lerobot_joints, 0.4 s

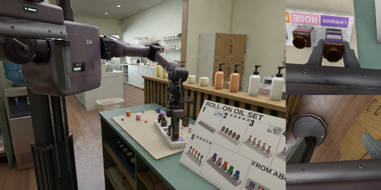R joints -5 131 15 106 -84 42 115, 403 -401 426, 0 0 -100, 0 -100 0, 110. L joints 85 56 -107 103 -70 -8 -8, 440 270 92, 0 0 -100, 60 -80 0, 34. Torso joints 859. Base. Camera 666 -571 478, -42 88 -23, 90 43 -1
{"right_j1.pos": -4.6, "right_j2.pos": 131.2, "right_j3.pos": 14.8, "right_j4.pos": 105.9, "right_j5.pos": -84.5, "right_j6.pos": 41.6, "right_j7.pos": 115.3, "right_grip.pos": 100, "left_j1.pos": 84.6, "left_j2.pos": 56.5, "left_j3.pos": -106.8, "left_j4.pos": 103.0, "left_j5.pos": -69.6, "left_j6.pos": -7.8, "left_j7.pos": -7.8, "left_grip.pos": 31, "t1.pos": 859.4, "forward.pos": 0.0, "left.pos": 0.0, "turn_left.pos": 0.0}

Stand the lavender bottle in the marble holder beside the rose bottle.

{"right_j1.pos": -4.6, "right_j2.pos": 131.2, "right_j3.pos": 14.8, "right_j4.pos": 105.9, "right_j5.pos": -84.5, "right_j6.pos": 41.5, "right_j7.pos": 115.3, "right_grip.pos": 100, "left_j1.pos": 81.2, "left_j2.pos": 55.1, "left_j3.pos": -107.8, "left_j4.pos": 100.0, "left_j5.pos": -65.8, "left_j6.pos": -9.4, "left_j7.pos": -9.6, "left_grip.pos": 21, "t1.pos": 859.4, "forward.pos": 0.0, "left.pos": 0.0, "turn_left.pos": 0.0}
